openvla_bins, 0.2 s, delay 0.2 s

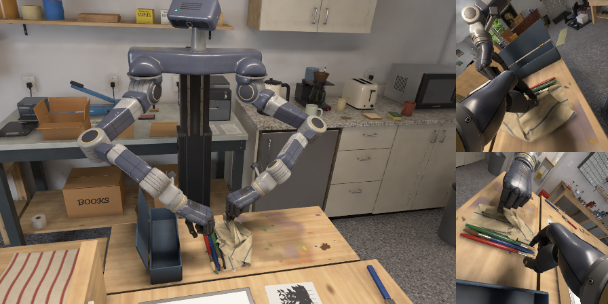R -81 258 1015, 5 89 46, 100 -6 0, 16, tips 15 25 125, 15 68 126, 7 43 74, -10 40 66, -21 39 60. L 9 232 1147, -30 88 37, 87 9 48, 0, tips 15 -39 126, 16 -52 126, 6 -45 63, -10 -43 56, -22 -41 51. Base. Camera 777, 5 -90 -44

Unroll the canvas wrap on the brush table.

133 129 129 129 135 131 42 128 128 128 128 128 128 128 128 128 128 128 128 128 128 128 146 119 134 129 124 128 0 128 128 128 128 128 128 128 128 128 128 128 128 128 128 128 128 128 128
